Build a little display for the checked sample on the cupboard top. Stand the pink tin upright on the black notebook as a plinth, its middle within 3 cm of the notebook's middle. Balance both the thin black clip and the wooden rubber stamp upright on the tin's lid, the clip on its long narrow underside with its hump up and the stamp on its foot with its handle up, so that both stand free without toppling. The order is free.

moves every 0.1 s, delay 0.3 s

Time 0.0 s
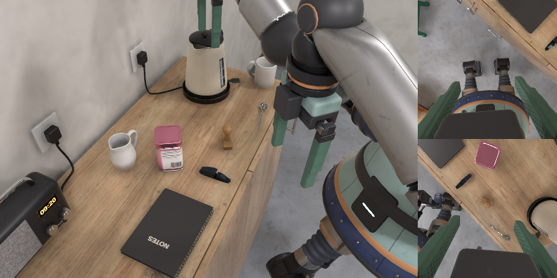C544 R500599435500600500466500594080e533572381 L532602338500600500466500594080e566574284

hold
R499502501500499500500
R495507502499496498500
R488517505497491496500
R481530509495486494500
R476542511493481493500
R474553512489476492500e478516529
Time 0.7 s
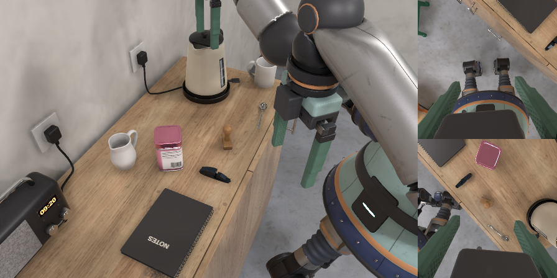C544 R498603436503600498459503591080e531573383 L532602338500600500466500594080e566574284

R472564511485472494500e477519536
R473570509482470497500e477524539
R476573506479470501500e479529542
R479571503477472505500e483530543
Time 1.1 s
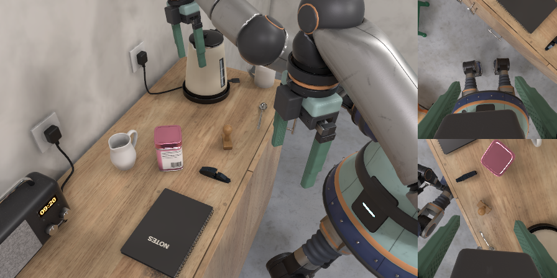C544 R489621440515598488436519575080e524578392 L532602338500600500466500594080e566574284

R482567501476474510500e488531545
R483559500476477514500e493530543
R485548500479481516500e497527540
R486538501481485518500e502523536
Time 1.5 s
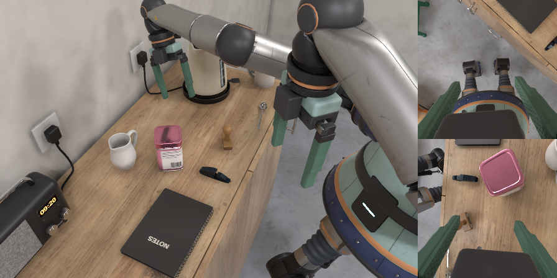C544 R478656443523590462409533525080e514594415 L532602338500600500466500594080e566574284

R488529502485490518500e503520531
R489519503488493515500e505516524
R492511504492496512500e503511518
R495506503495498508500e503505511
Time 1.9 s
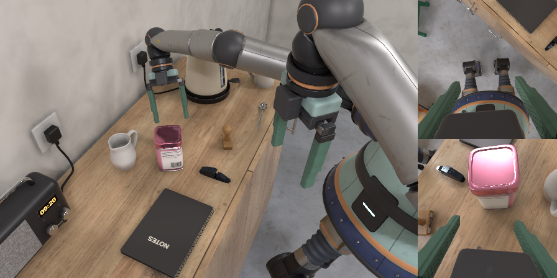C544 R473672443515581444401516497080e514603428 L532602338500600500466500594080e566574283

hold
hold
hold
R502504491
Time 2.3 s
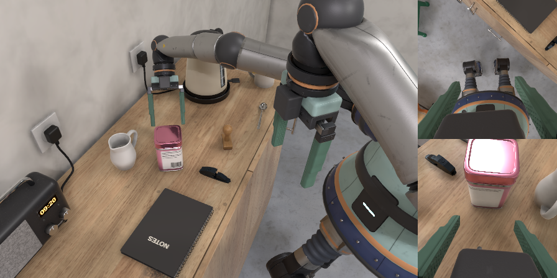C544 R470676444506576436400500491080e516608436 L532602338500600500466500594080e566574284

R503508482
R503509478
R503510478500499500500
R503511477
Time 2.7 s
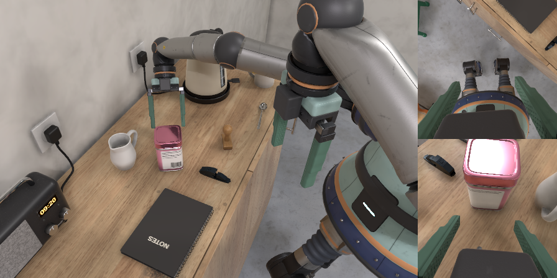C544 R471678441506577436400500491080e515607435 L532602338500600500466500594080e566574283

R503512477
R503511477
R502511477e497503476
R501510479
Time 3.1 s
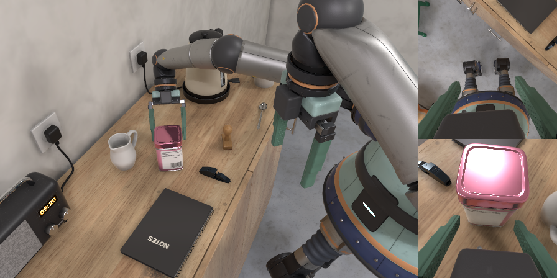C544 R472682432506577436400500490080e513605426 L532602338500600500466500594080e566574284

R502509483
R501504491
hold
R500500500
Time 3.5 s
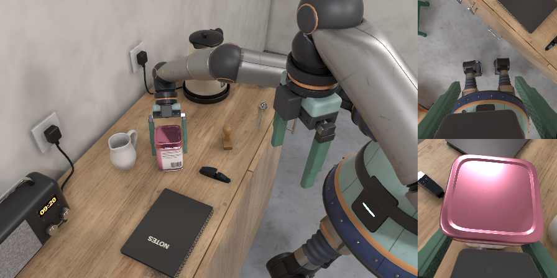C544 R472687422506577436400500490080e512605417 L532602338500600500466500594080e566574284

hold
R500500500500500500460
R500500500500500500460
R500500500500500500460
R500500500500500500490
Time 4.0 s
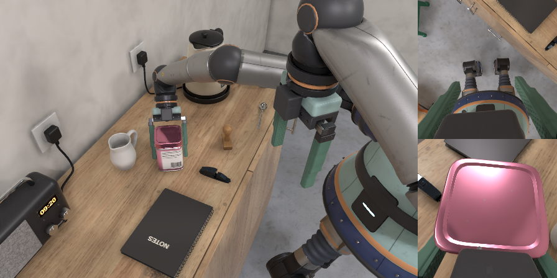C544 R473688421506577436400500490080e512605416 L532602338500600500466500594080e566574284

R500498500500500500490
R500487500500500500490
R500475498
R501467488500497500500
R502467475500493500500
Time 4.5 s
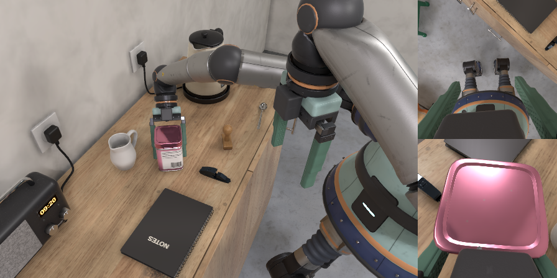C544 R473688421506577436400500490074e512605416 L532602338500600500466500594080e566574284

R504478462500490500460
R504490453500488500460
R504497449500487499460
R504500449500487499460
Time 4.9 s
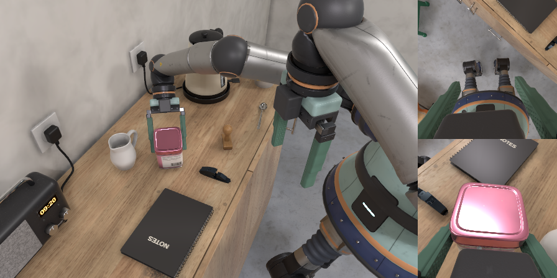C544 R473675415509577437401500486078e513597410 L532602338500600500466500594080e566574284

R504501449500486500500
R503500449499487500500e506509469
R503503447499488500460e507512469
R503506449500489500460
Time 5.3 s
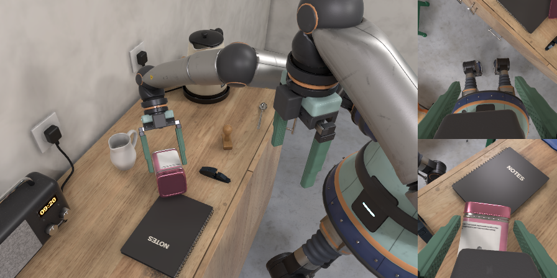C544 R475672392523577440406501465080e516595393 L532602338500600500466500594080e566574284

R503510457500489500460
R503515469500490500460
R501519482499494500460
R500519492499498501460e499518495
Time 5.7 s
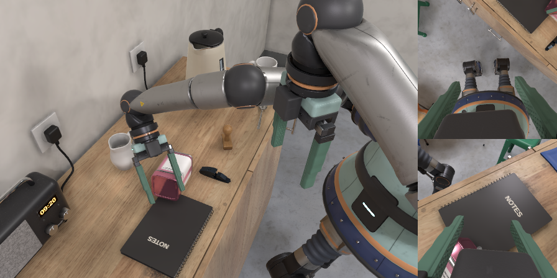C544 R476674372533577445413501450064e518599384 L532602337500600500466500594080e566574284

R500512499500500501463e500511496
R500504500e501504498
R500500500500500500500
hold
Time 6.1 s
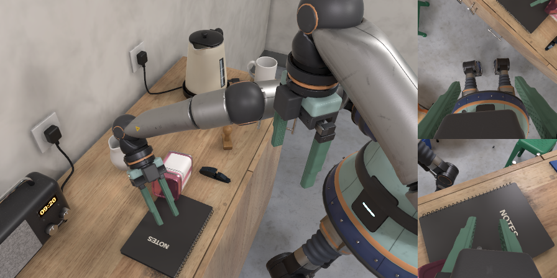C544 R477681363538577448419500442028e518607381 L532602338500600500466500594080e566574284

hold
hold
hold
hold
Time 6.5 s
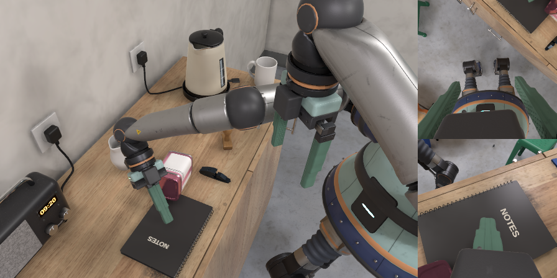C544 R477682362538577448419500441000e518608380 L532602338500600500466500594080e566574284

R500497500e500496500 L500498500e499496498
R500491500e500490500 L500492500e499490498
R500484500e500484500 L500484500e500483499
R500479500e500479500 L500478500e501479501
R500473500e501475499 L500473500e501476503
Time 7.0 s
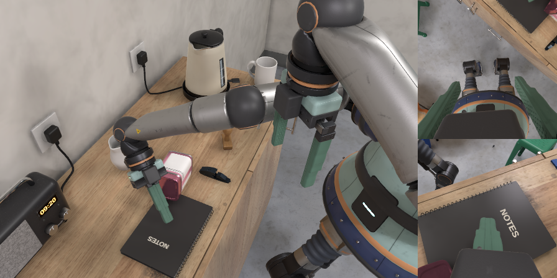C544 R477681362538577448419500441000e518607380 L532601338500600500466500594080e566574284

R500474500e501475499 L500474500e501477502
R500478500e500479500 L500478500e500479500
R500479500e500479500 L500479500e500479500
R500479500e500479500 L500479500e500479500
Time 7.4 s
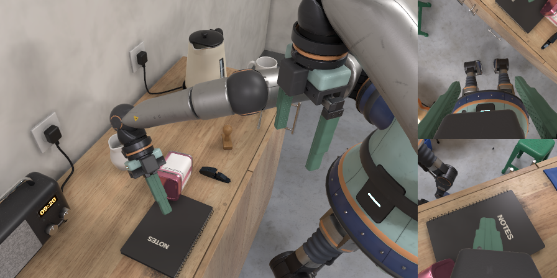C544 R477671362538577448419500441000e518599380 L532591338500600500466500594080e567565284

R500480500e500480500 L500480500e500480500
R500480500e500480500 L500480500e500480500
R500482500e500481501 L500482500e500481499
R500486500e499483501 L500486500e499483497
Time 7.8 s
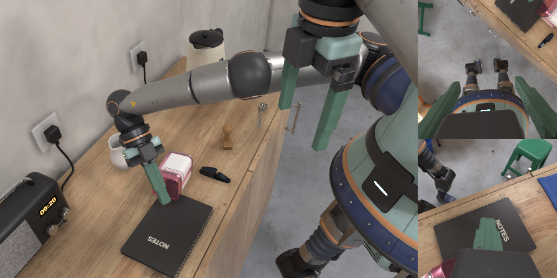C544 R477660362538577448419500441000e518587380 L532580338500600500466500594080e567553284

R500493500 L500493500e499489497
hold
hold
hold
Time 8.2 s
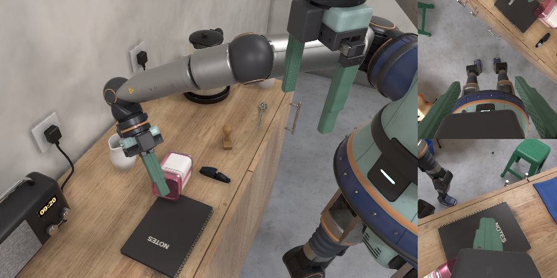C544 R477655362538577448419500441000e518580380 L532575338500600500466500594080e566546284

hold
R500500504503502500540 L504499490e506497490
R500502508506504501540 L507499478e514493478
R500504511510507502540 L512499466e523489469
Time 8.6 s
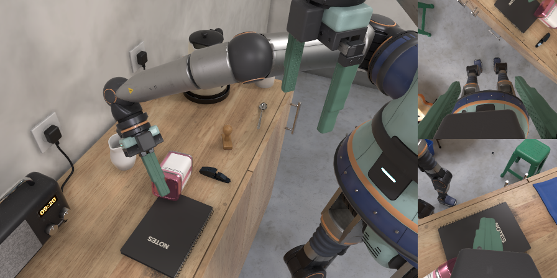C544 R477655362538577448419500441000e518580380 L532575338500600500466500594080e566547284

R500505514513508502540 L514500462e529487467
R500505517514509502540 L512500468e527489473
R499505518515510503540 L509500478e521492483
R499505518515510503540 L505500489e511495492
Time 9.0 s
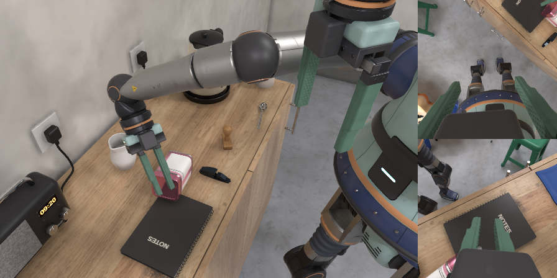C544 R477656366533583454415505448024e520578377 L536575327500600500466500594080e572544275

R500504519515509503534
R500504519515509502500
R500505519516510502500
R500505519516510503500
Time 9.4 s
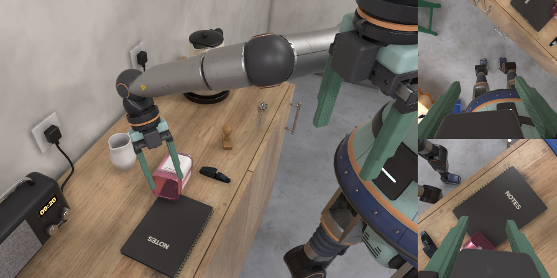C544 R477658374524592469408511463060e524576371 L539575319500600500466500594080e581540267

R500505518515510503500e508498491
R501505519515510502500e505491497 L500500500
R501504519515510502500e503489500
R501504519515510502500e503490500
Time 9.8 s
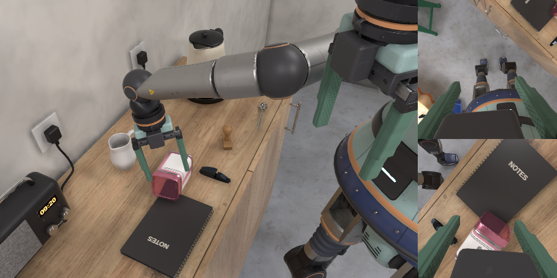C544 R477661383516598491403514483080e529577364 L539575319500600500466500594080e581540267

R501503519515509503500e502493499
R501503519515509503500e502496499
R501503519515510502500e501500499
R500503518515510502500e500502499
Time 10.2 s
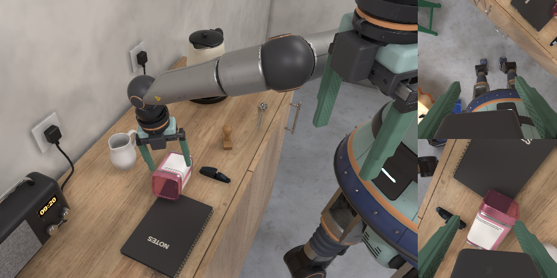C544 R477663392513599511401513501080e530572364 L539574319500600500466500594080e581540267

R501504519515510503500e499504499
R502504518515509503500e499507499
R501502517514509502500e499509499
R501501514511508502500e499509499
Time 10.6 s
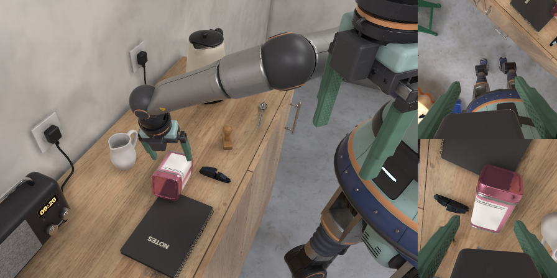C544 R478664399513595529402508516080e530572364 L539574319500600500466500594080e581540267

R501501511509506501500e499507500
R501501505505503501500
hold
hold
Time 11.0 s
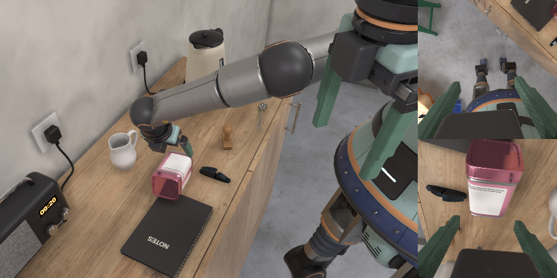C544 R478665406515588546404500530080e529577364 L539575319500600500466500594080e581540267

hold
R500508501
R501516501500499500500
R501520501
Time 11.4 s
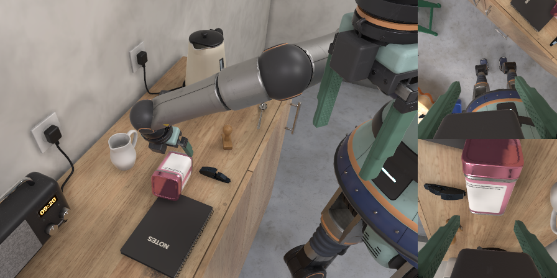C544 R478665406515587547405500531080e529577363 L539575319500600500466500594080e581540267

R500521499
R499522499
R499522498
R499522498
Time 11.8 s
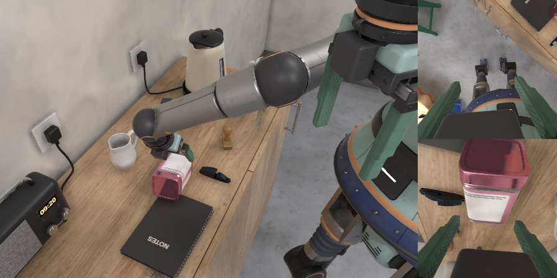C544 R479673406514587547404500530080e528582364 L539575319500600500466500594080e581540267

R499521498
R499519498
R499516498
R500509499
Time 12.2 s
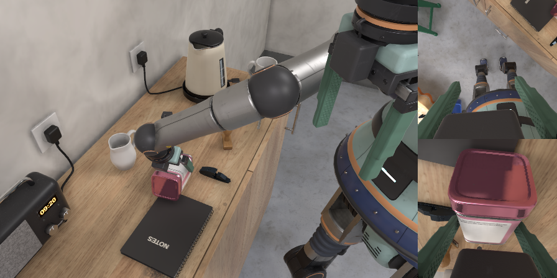C544 R478681406514587547405500530080e527587365 L539575319500600500466500594080e581540267

hold
hold
hold
R500500500500500500460
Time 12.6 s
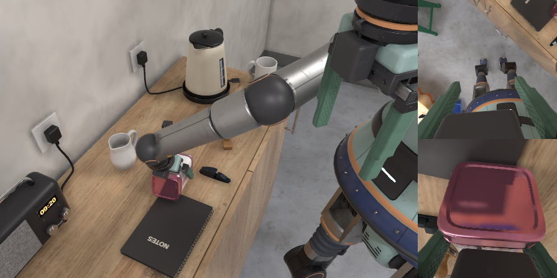C544 R478687405514587547405500530080e526593366 L539575319500600500466500594080e581540267

R500500500500500500460
R500500500500500500460
R500500500500500500490
R500500500500500500490
R500500500500500500490
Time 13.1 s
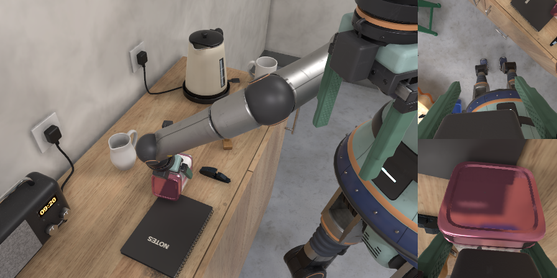C544 R478687405514587547405500530074e526592366 L539575319500600500466500594080e581540267

R500493500
R501480501e502483497 Le500500500
R501469499499500500500e504475495
R500465492497499500500e505472495
R499473488493497499500
R499485487488494498500
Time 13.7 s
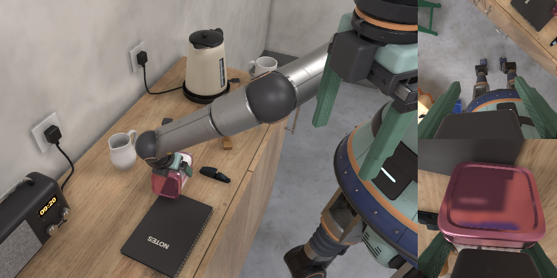C544 R478684405514587547405500530074e527589365 L539575319500600500466500594080e581540267

R499494488485493498500
R499496487484493498500
R499497485484493498500
R499497484484493499500
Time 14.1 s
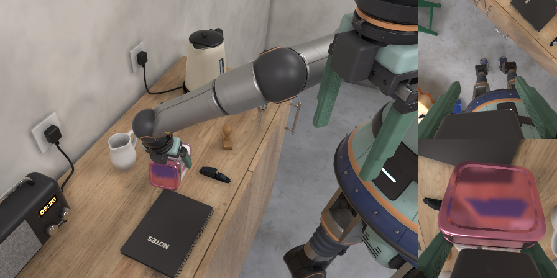C544 R478672400513593535403505523074e527575366 L539575319500600500466500594080e581540267

R499498483484493499500
R500498482483492498500
R500499480483492498500
R499499479483493499500
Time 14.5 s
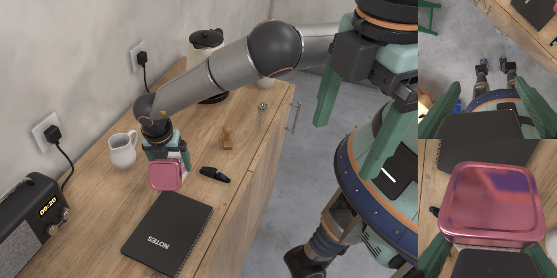C544 R478671395512598516401510512074e525570371 L539575319500600500466500594080e581540267

R499500479484493499500
R500500480484493498500
R500500479483493498500
R500500479484493498500
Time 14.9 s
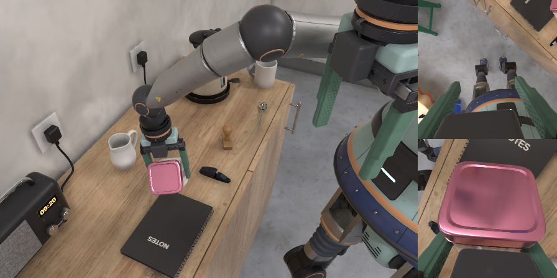C544 R477671386514599492401514498074e523567377 L539575319500600500466500594080e581540267

R500500479484492499500
R500501479483492499500
R500501481483493498500
R500501483484493498500 L500500500
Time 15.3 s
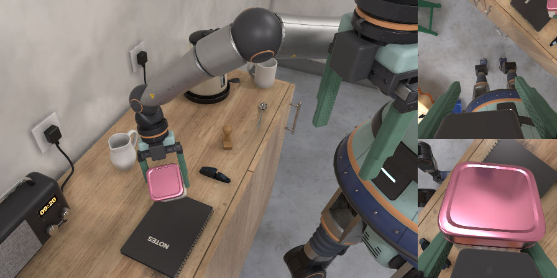C544 R477671377519594471402514483074e520570381 L539575319500600500466500594080e581540267

R500501485484493498500
R501501485483493498500
R501502487484493499500
R501502489484493499500
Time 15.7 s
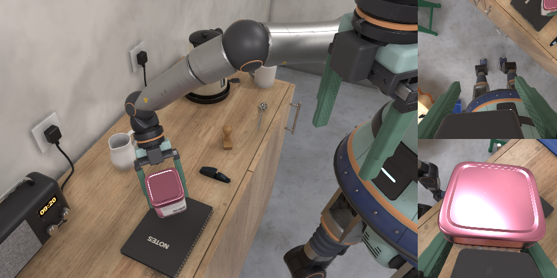C544 R477672369525584451406511469074e516578385 L539575319500600500466500594080e581540267

R501504491486495499500
R500507492490496499500e500529507
R500511493495498499500e502528503
R500517496e503526503
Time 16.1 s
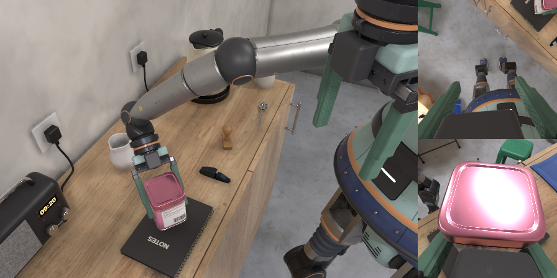C544 R478673363534569436410503457074e514589391 L539575319500600500466500594080e581540267

R500515498499500500500e503519503
hold
R500500500
hold
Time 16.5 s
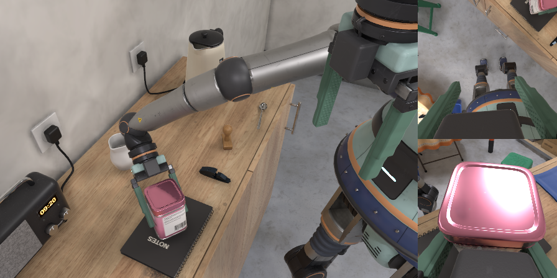C544 R478678360537562431412500453074e514601393 L539574319500600500466500594080e581540267

hold
R499500500
R499501500
R500503501
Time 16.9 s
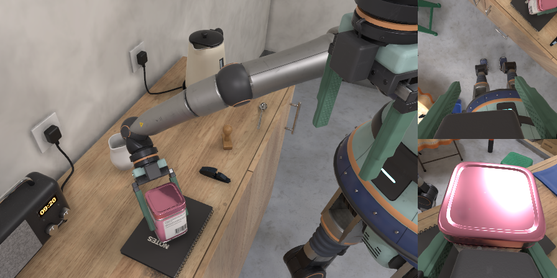C544 R478680360537562431412500453074e514604393 L539575319500600500466500594080e581540267

R500504500e502507499
R500505500e503508499
R501505500e502508500
R500505500e502507502
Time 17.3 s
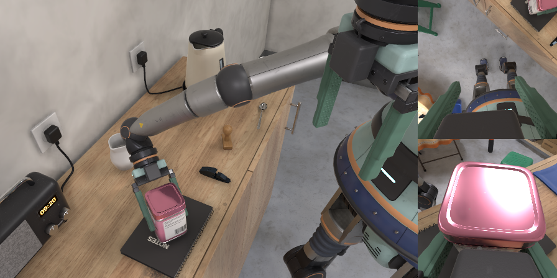C544 R478681360537562431412500453074e514605394 L539575319500600500466500594080e581540267

R500505500e502507502
R500499500e500498499
hold
hold
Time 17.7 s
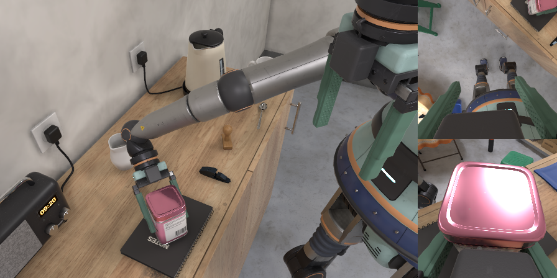C544 R478682360537562431412500453074e515608394 L539575319500600500466500594080e581540267

hold
hold
hold
R500500500500500500514
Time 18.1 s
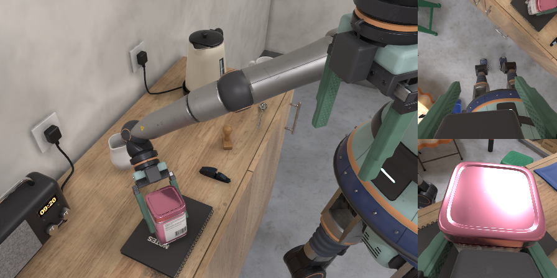C544 R478682360537562431412500453074e515608394 L539575319500600500466500594080e581540267

hold
hold
hold
R498498505
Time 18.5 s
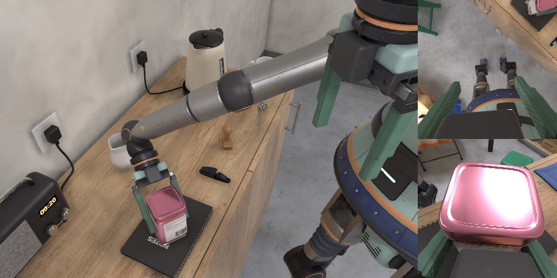C544 R478682360537562431412500453080e515608394 L539575319500600500466500594080e581540267

R495494513
R491490519
R488487523
R489488524501499500500
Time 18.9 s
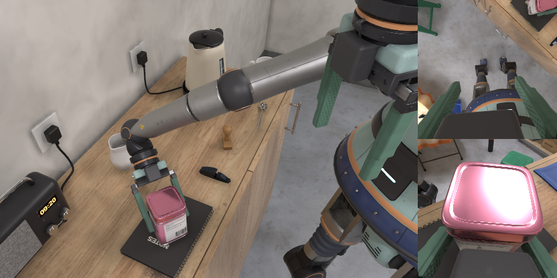C544 R477681363537562431412500453080e515607395 L539575319500600500466500594080e581540267

R493490524501498501500
R500492525502494503500
R507495527504490505500
R515498530506487506500
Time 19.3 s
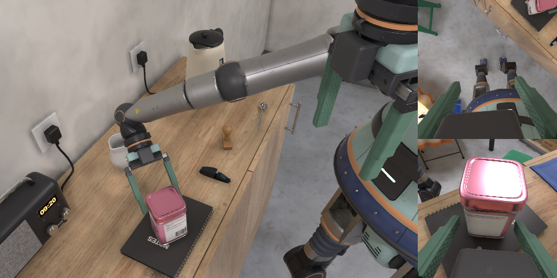C544 R473676373538563432412500452080e513608404 L539575319500600500466500594080e581540267

R521499533506485506500
R523500534506485506500
R522500532507485506500
R521500530507484507500
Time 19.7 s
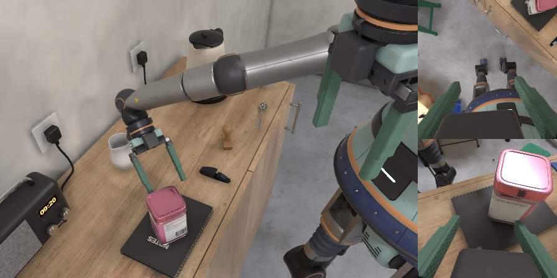C544 R477675384542570442421497439080e513603401 L539575319500600500466500594080e581540267

R520501529507484507500
R520501529506485506500
R519501528506486506500
R516501525506487505500
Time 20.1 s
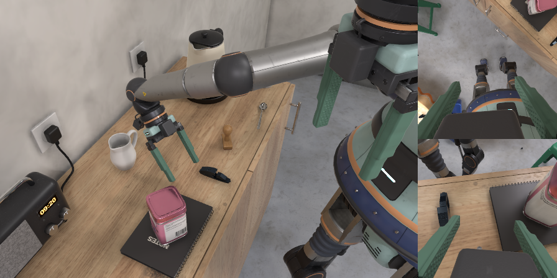C544 R488675400546580462439497421080e514595389 L539575319500600500466500594080e581540267

R513500520505490504500
R509500513503494502500
hold
R501500501500499500500
